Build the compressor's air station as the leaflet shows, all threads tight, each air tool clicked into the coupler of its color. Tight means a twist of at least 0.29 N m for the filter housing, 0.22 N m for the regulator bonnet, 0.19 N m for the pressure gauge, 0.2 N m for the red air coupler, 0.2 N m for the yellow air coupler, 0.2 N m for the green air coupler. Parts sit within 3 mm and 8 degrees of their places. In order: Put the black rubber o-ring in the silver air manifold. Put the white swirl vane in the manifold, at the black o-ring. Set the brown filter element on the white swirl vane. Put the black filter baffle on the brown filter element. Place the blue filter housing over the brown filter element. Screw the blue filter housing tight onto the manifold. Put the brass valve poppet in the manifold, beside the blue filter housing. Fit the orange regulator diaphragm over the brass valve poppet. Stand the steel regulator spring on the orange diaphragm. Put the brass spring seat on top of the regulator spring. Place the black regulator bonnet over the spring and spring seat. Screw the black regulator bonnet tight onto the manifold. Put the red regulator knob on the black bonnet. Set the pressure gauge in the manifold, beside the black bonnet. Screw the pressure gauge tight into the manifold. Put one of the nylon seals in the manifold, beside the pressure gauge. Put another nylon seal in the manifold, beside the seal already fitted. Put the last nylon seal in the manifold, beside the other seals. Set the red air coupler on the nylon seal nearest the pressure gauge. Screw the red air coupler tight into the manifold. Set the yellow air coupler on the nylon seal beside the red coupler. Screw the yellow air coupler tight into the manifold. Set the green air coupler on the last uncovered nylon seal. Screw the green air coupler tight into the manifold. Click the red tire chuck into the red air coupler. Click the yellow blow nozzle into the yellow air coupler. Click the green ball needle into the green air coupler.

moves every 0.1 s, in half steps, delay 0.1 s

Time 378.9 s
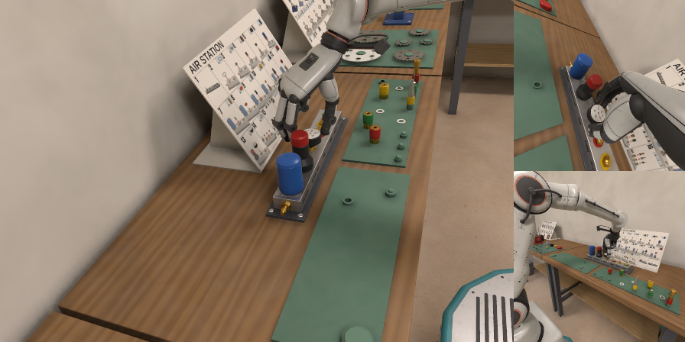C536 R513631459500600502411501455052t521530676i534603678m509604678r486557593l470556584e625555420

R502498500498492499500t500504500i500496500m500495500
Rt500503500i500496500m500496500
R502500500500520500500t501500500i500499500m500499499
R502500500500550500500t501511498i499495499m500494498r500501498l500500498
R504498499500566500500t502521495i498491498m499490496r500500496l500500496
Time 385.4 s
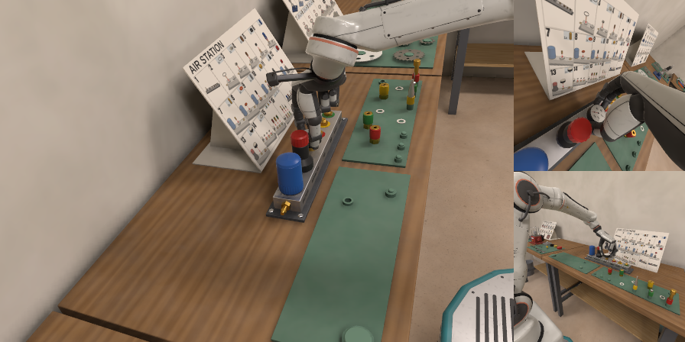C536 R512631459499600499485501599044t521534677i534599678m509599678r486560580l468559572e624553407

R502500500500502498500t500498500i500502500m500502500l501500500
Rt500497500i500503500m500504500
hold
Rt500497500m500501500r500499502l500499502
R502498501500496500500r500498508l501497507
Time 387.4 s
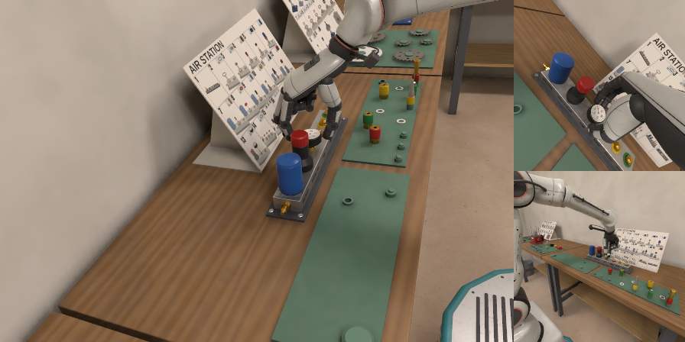C536 R512631459502600502400502498053t521529677i534604678m509603678r486557594l470556584e634551413

R502498500498434500500
R500498502498434500500t500503500i500498500m500497500
R500500502498456499500t500506500i500495500m500494500
R502500501496480499500i500495500
R502498500498494499500t500505500i500495500m500495500
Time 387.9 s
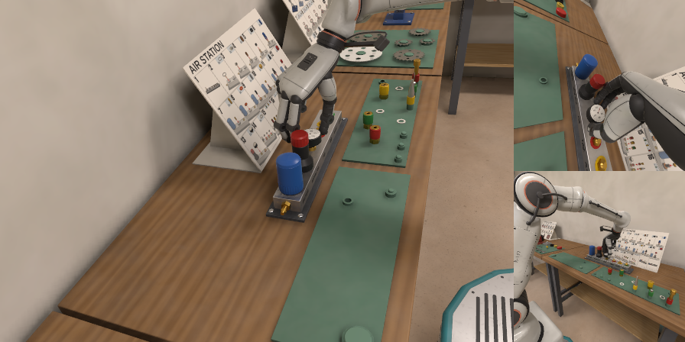C536 R512631459500600502415502448047t521532677i534601678m509600678r486557594l470556584e623556422

R502498500498500499500t500504499i500498500m500497499
R501498498500524500500t501513497i499494498m500493497r500500497l500500497
R504498499500554500500t502522494i498490497m500490495r500500496l501500496
R503498497500568500500t502519496i499492498m500491497r500500496
R501496498500566502500t502519496i499490498m500489497r500500496l501501496
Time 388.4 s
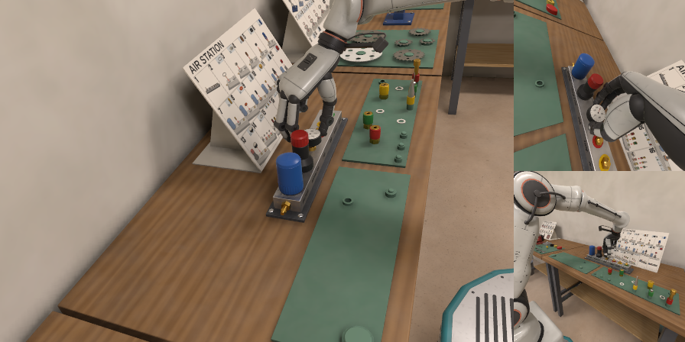C536 R512631459502600500407502463042t521535676i534599678m509598678r486557591l470556582e626554420

R501496498502560501500r500500496
R503496497502556501500r500501496l501501497
R503496497502552501500t502518496i499491498m500490497r500501496l500501497
R501498498502552501500t502517496i499492498m500491497r500501496l500501497
R501498498502550500500t502516496r499501496l500501497
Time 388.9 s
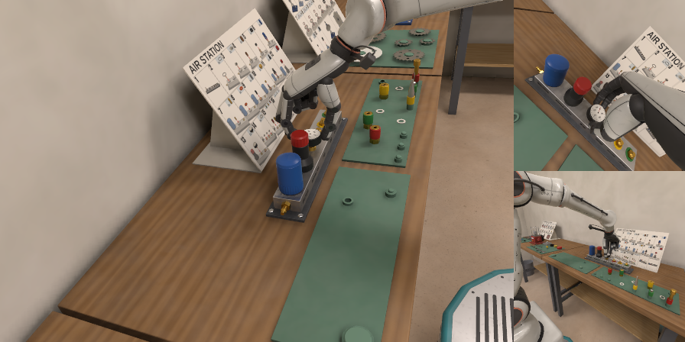C536 R512631459501600499402502518041t521536676i534598678m509598678r486558585l470557577e636550411

R501498498502548500500t502515497i498493499r499501497l500501497
R501498498502550500500r499502498
R501498498502552500500m500492498r500502498l500501499
R501498498502556500500
R501498498502558500500t502514497r500502499
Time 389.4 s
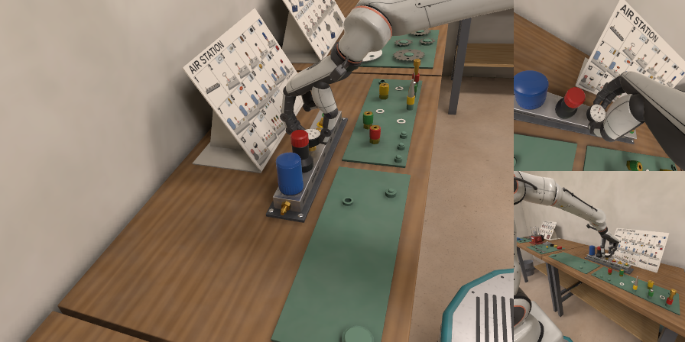C536 R512631459501600498421502561042t521535676i534599678m509598678r486560580l469559573e638550407

R500498498501562498500
R500498498501574498500t501513497
R500498498501582498500t501510498i499495499m500494498
R500498498501556498500t500503500i500498500m500498500
R500498500501524498500t500499500i500501500m500501500r500499500
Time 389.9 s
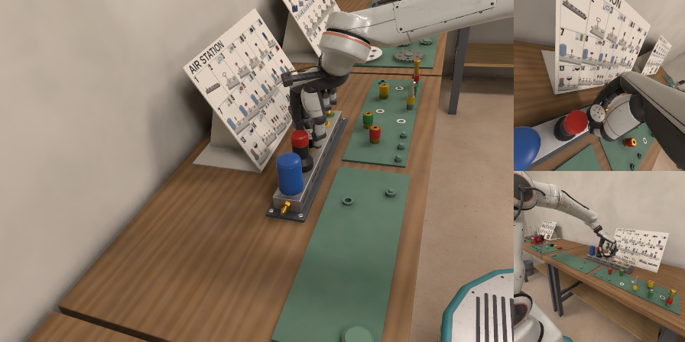C536 R512631459499600498475501597042t522535676i534599678m509598678r486561580l469559572e627552407

R500498500i500502500m500501500
R500498500500496498500t501499500i500502500m500502500
R502498500500462498500t501498500i500503500m500503500
R502498501500426500500t501496500i500504500m500504500r500501500
R504496501500420502500i500503500
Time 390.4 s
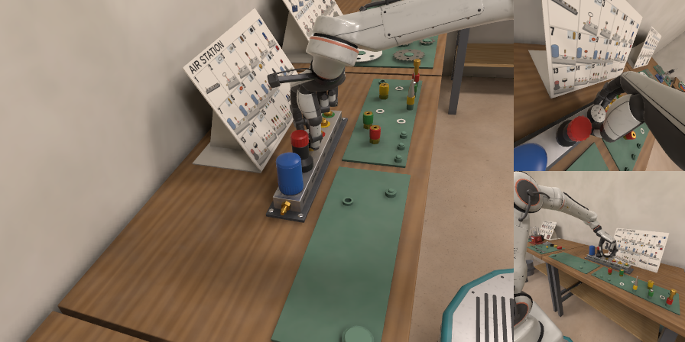C536 R512631459501600499474501597047t522533677i534601678m509601679r486560580l469559572e626552407

R504496501499434502500t500498500i500501500r500498503l501498503
R504498501499440502500r500495505l501496505
R502498501499442502500r500498509l501497508
R502496501499446504500r500499506l500500505
R502496501499450504500r500499504l500500503
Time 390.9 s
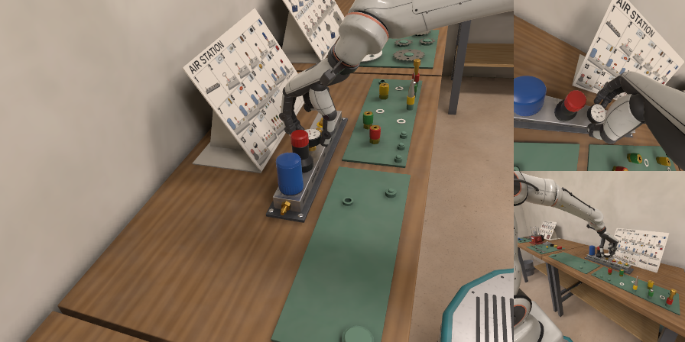C536 R512631459503600500421502561054t522529677i534604678m509604679r486557586l470556578e637550408

R505496503499452502500r500500503l500500502
R503498503499450502500r500500503l501499504
R502498501499450502500m500500499r500500503l501500503
R502498501498448500500r499500503
R500498502496448501500l500500501
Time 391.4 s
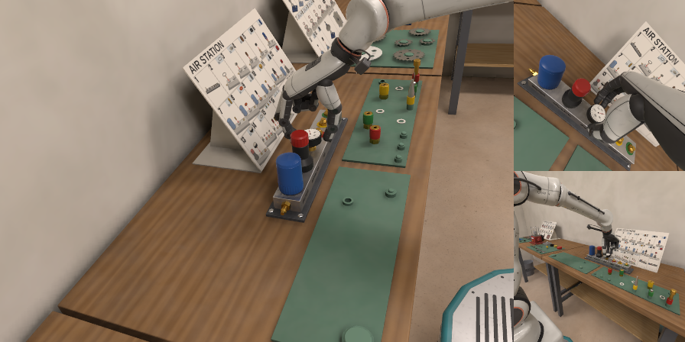C536 R512631459502600501402502518054t522529677i534604678m509604678r486557592l470555584e636550410

R500498502497448503500
R502498501498440500500
R502498500498432500500
R500500500496434501500t500503500i500496500m500498500
R500500502496458499500t500505500i500494500m500496500
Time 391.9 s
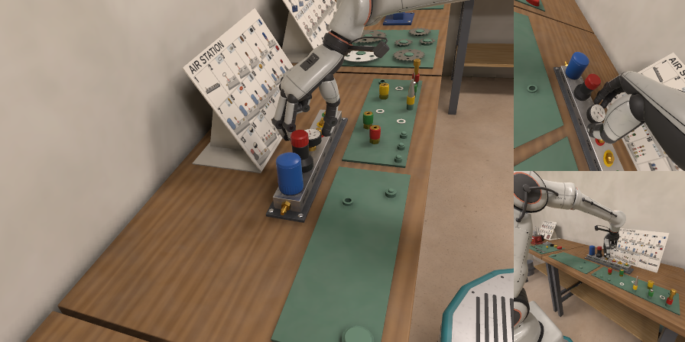C536 R513631459501600502407501464054t522529677i534604678m509604678r486557594l470555585e627554418

R502500501498484499500t500505500i500494500m500496500
R502498500498494499500t499505500i500495500m500496500
R502498500498500499500t499499500i500499500m500496501
R502498500500528500500t500504499i500496499m500499500r500500499
R502498500500558500500t501514497i499492498m500495498r500501496l501501497
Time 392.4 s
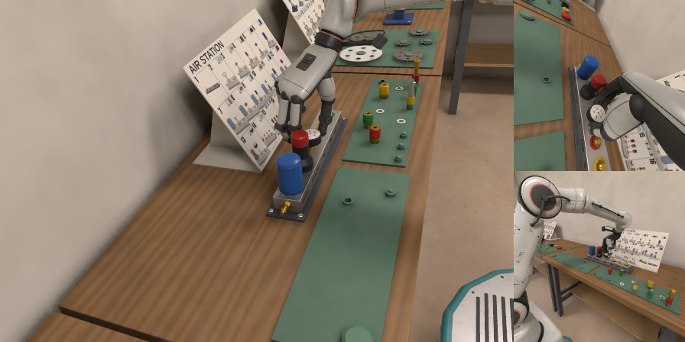C536 R512631459501600500416501446044t521533677i534599679m509599678r486557594l470555585e622556423

R504496499500570502500t502523494i498488497m499491496r500500496l501501496
R501496498502564501500t503520495m499492497r500500496
R501496498502556501500m500492497r500500496l501501496
R501496498502556501500t503519496r500501496
R502496500502554501500r500501496l501501497
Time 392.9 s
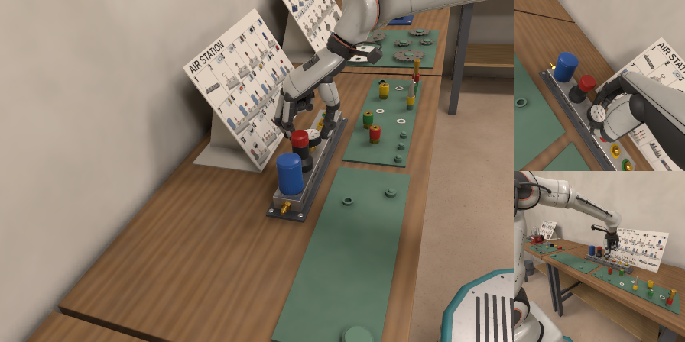C536 R512631459502600499400502498042t521535676i534598678m508598677r486557589l470557580e633551413

R501496498502552500500r500501496l500501497
R501496498502550500500t502518496m500493498r500501496l500500497
R501496498502550501500t502517496r500501496l500501497
R501498498502550501500i499490498r500501497l500501497
R501498498502552500500t503516497r499501497
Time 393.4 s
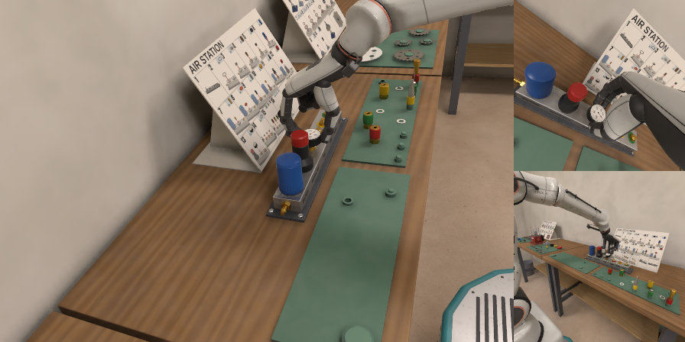C536 R512631459501600498411502546042t521535676i534598678m509598677r486558582l469558575e638550408

R501498498501556498500r499502498l500501498
R501498498503558497500
R500498498504564499500t502515497m499493498r500502499
R500498498502578500500m499494498
R500498498501580498500t501510498i499493499m500496499
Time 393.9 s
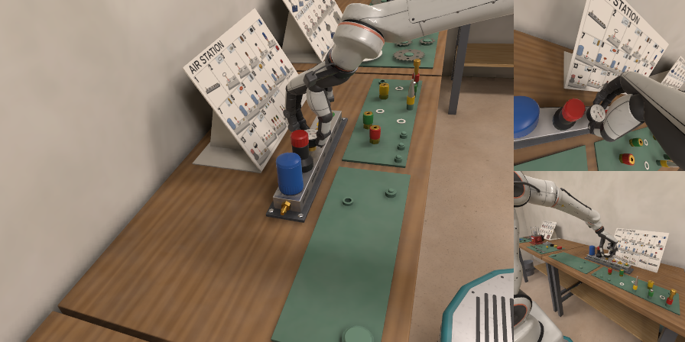C536 R512631459500600499447501585042t522535676i534598678m509598677r486560579l469560572e634550407

R500498498501554498500t501503500i500498500m501499500r500499500
R500498500501520498500t500499500i500501500m501500500
R500498500500506498500t501499500i500501500m500501500
R502498500500494498500t501499500i500502500m500502500
R502498500500458498500t501498500i500503500m500503500
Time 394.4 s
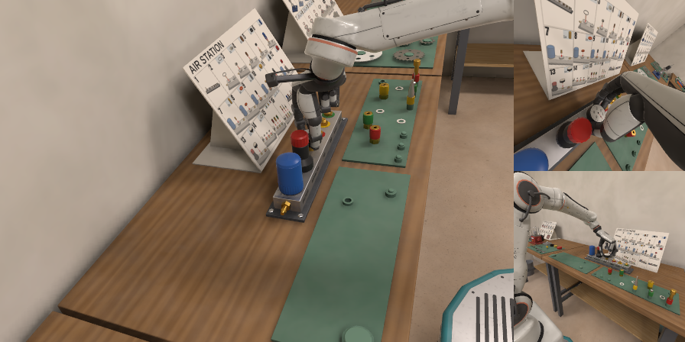C536 R512631459500600499486501599045t521533677i535599679m509600678r486560579l469560572e624553407

R502498500500424500500t501496500i500504500m500504500
R504496501500422502500i500504500r500500501l500500501
R504496501499434502500t500498500i499502500m500501500r500500505l500499502
R504498501499440502500r500499505l501497507
R502498501499444504500r500498510l501497509
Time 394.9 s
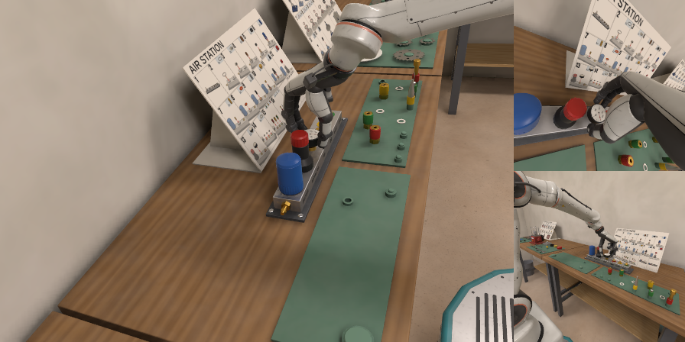C536 R512631459503600499435502576054t522529677i534604679m509604678r486559581l468560573e635550407

R502496501499448504500l501499505
R503496503499450502500i500499500r500500505l500500504
R503496503499450502500i500499499r500500503
R502498501499450502500r500500503
R502498501499450502500l501499502
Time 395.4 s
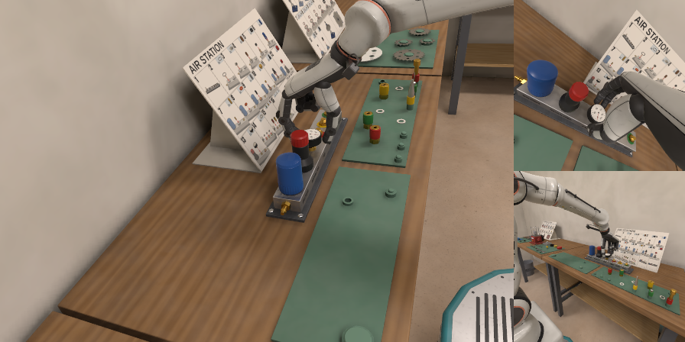C536 R512631459502600501406502535053t522529677i534604678m509604678r486558591l469557582e637550409

R502498501497448503500
R500498502496448501500
R500498502498446500500
R500498502498440500500
R502498501496432501500
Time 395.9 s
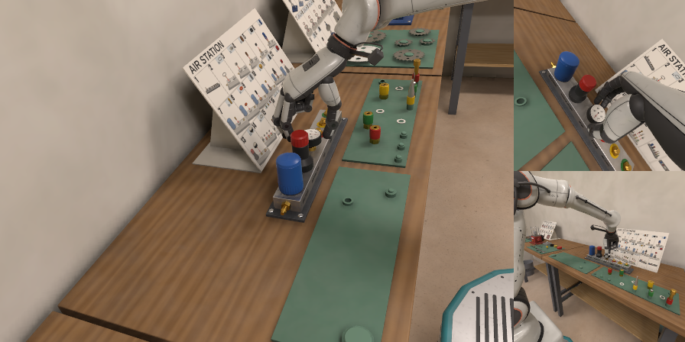C536 R512631459502600502401502487053t522529677i534603678m509604678r486558594l470556584e632552414

R502500501496436501500t500504500i500498500m500496500
R500500502498458499500t500505500i500496500m500495500
R502498500498480499500t500505500m500495500
R501498498t499504500i500496500m500495500
Rt499500500i500501500m500499500
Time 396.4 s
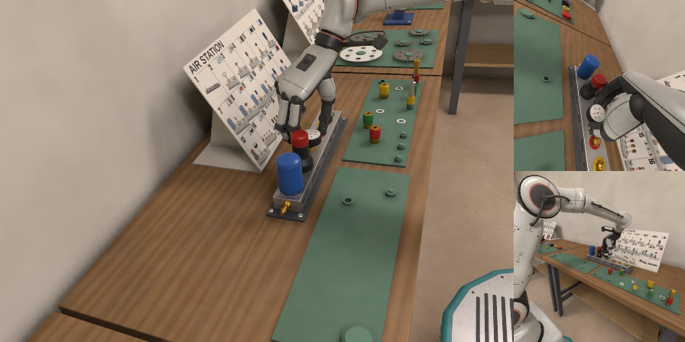C536 R512631459501600502417501445046t522533677i533601678m509600678r486558594l470556584e622556423

Rt500510498i500496499m499495498r500500498l500500499
Rt502520495i499492498m499491496r500500496l501500496
Rt502527492i499488497m499487495r500500496l501501496
Rr500500496l501501496
Rt502526493i499487498m500487496r500500496l501501497
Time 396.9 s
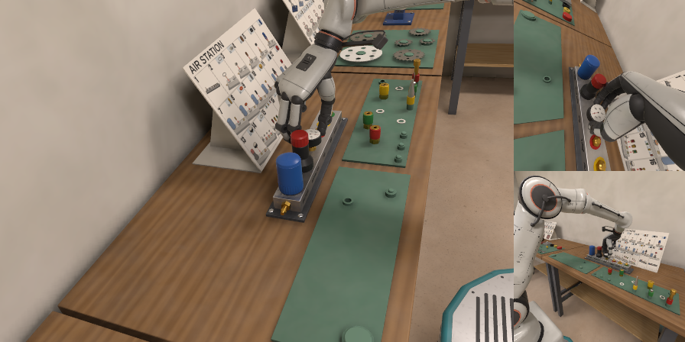C536 R513631459501600501417501445041t522536676i533599677m508598677r486557590l470556580e622557423

Rr500500496l500501497
Rr499501496l500501497
Rm500487496r499501496l500501497
hold
Rr500501496l500501497
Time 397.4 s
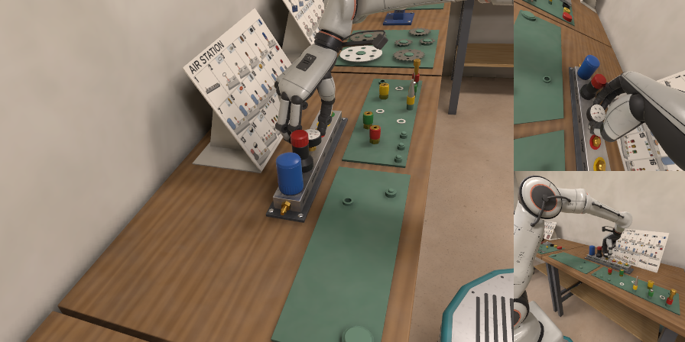C536 R512631459501600501417501445041t522536676i533598678m509598678r486558584l469558575e622557423

hold
hold
R503498497500530500500r500502499
R503498497500562500500
R503498497500566500500
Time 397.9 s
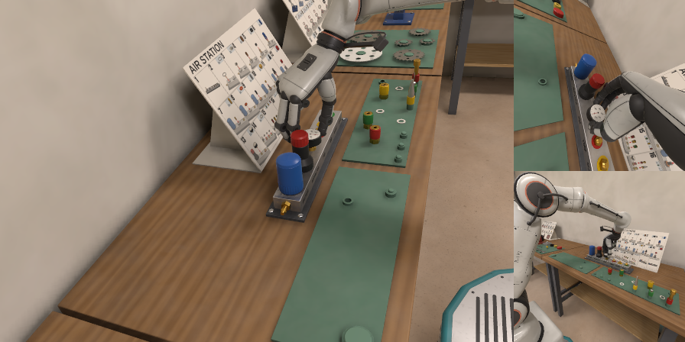C536 R512631459501600500409501458041t521536676i534598678m509598678r486560580l469559573e624555422

R501498498502544500500
R501496498502526501500
R501496498502518501500
R501498498502518500500
R501498498502518500500
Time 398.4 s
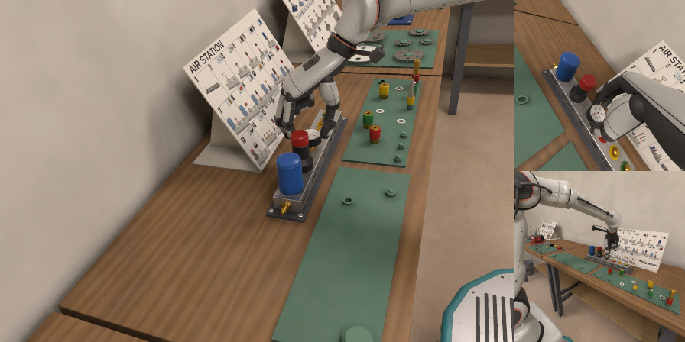C536 R512631459501600500400501490041t520536676i534598678m509598678r486560580l469559573e632552415

R502496500500518500500t505527493r499501499
R502498500500518500500
R502498500502520500500
R501498498502520500500
R501498498500520500500
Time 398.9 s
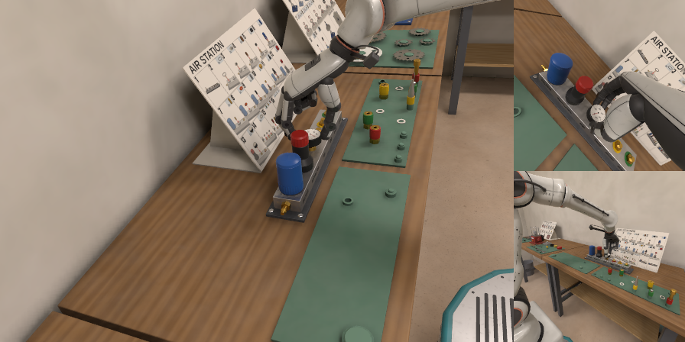C536 R512631459501600500400501508041t520536676i534598678m509598678r485561580l469559573e635551412

R502498500500518500500
R502498500502516500500t507527493
hold
hold
Rt508527493i498488497m499486495
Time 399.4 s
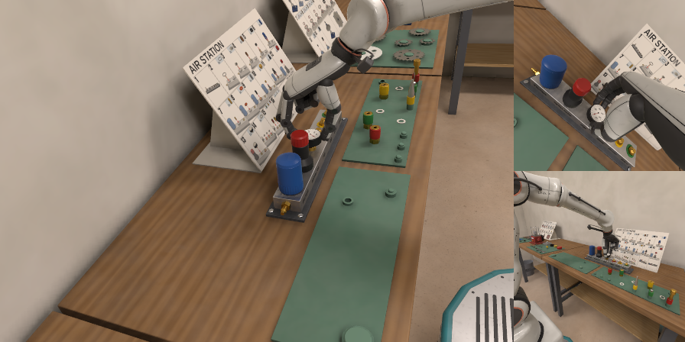C536 R512631459501600500402501519041t519536676i534598678m509598678r485561580l469559573e637550410

hold
R502498500500506500500
R502498500500512500500
R502498500500516500500t509527493
R502498500500518498500
R502498500500518500500
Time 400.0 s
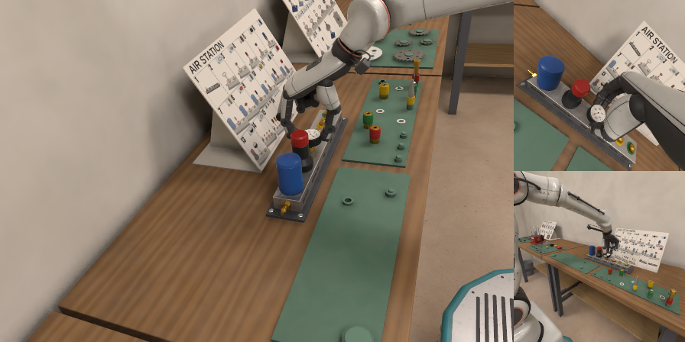C536 R512631459501600500403501526041t519536676i534598678m509598678r485561580l469559573e637550410

R501498498500518500500
R501498498500518500500
R501498498500520500500
R502498500500520500500t511527493i497488497
R502498500501518498500
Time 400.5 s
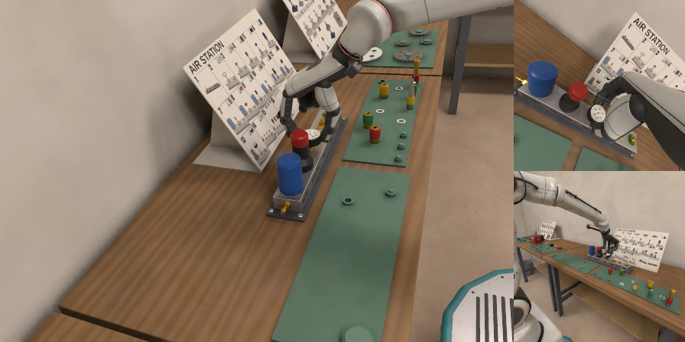C536 R512631459500600499408501540041t517536676i534597678m509598678r485561580l469559573e638550408

R502498500501516498500t514527493
R501498498500512500500
R501498498500506500500
Rt516527493
hold
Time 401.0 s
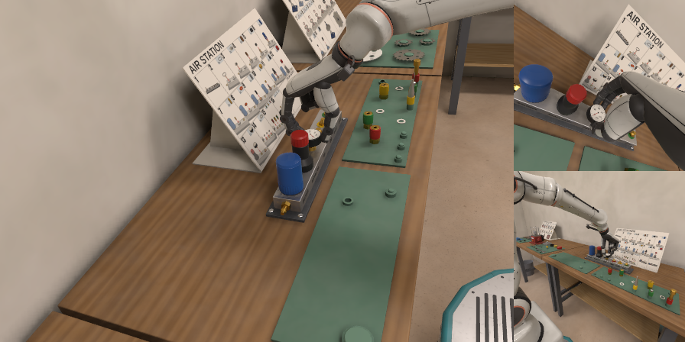C536 R512631459501600500412501548040t517536676i534598678m509597678r485561580l469559573e638550408

R501498498500506500500
R501498498500514500500
R500498498500520500500t517527493
R500498498500522500500
R499498496500524500500t519528492i497487496m499488496
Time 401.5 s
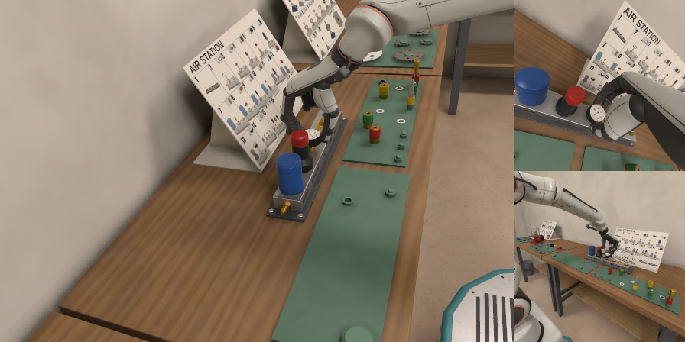C536 R512631459501600500416501555040t517536676i534598678m509597677r485561580l469559573e638550408

R499498496500524500500
R501496498500518500500t512528492
R502496500500512500500
hold
Rt507526493i498488497m500486496
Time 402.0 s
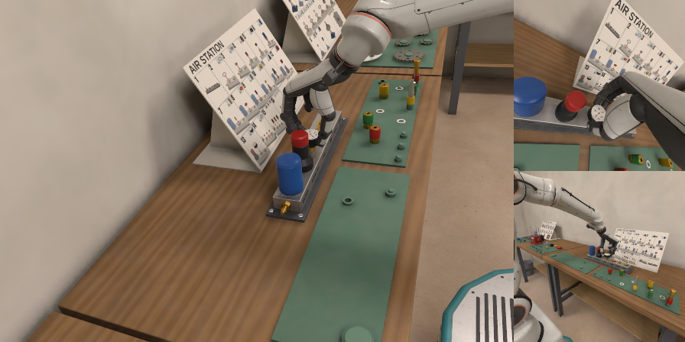C536 R512631459500600499424501565040t528537676i533597677m508598678r485561580l469559573e638550407

hold
Rt502516496i499493498m500491497
Rt500503500i500499500m500498500
Rt500499500i500501500m500501500
Rt500499500i499502500m500501500
Rt500499500i499502500m500502500
Rt500498500i500502500m500502500
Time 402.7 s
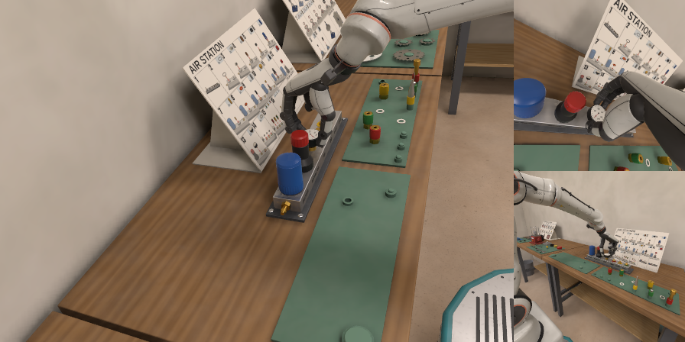C536 R512631459501600499425501566044t528534677i533600678m508600678r485561580l469559573e637550407

Rt498493500i500506500m500505500r500498503l501498503
Rt496493499i501508500r501496505l501497504
Rt495495500i500504501r500498508l501497508
Rt496499500m501501500r500499506l500500505
Ri500498500l500500503
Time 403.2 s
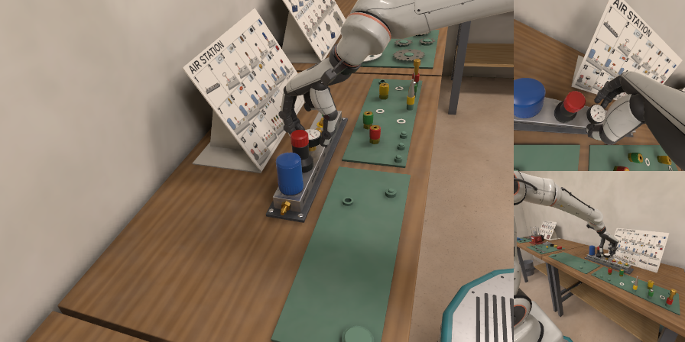C536 R512631459501600499425501567058t523527676i533607678m508605678r486558587l469556579e637550407

Rr500500503l501500502
Rt499500500r500500503l501500502
Rr500500503l501500502
R502494500r500500503l500500502
R500484500
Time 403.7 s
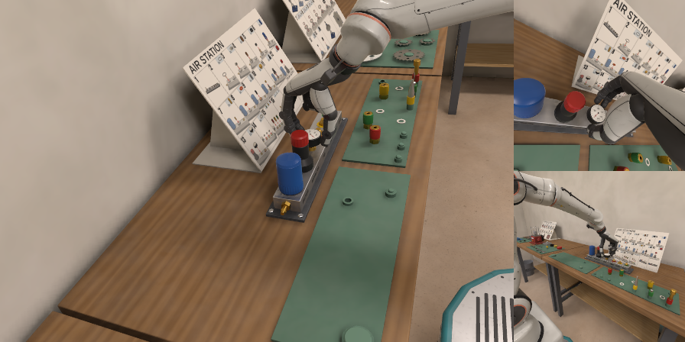C536 R512631459501600499425501567057t522527677i533605678m509605678r486557592l470556583e637550407

R500472500l500499502
R502466500
R502470501
R502482501
hold
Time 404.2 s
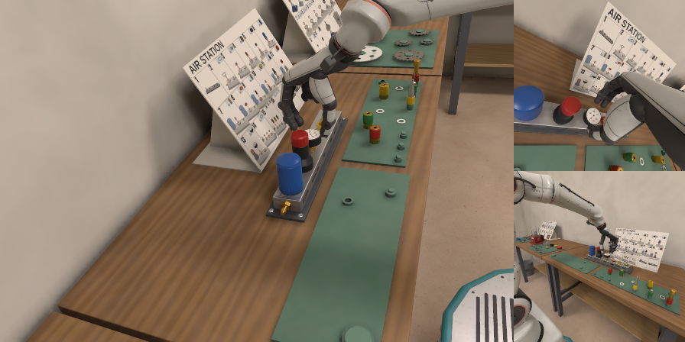C536 R512624459500600499425501567057t521527677i533605678m509605678r486557593l469555585e638550407

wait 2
Rt500497500i500505501m499497498
Rt500486502i497517503m498478486
Rt500473502i494532501m498464463
Rt501470500i493534497m500463443
Rt500473497i492523496m500481447
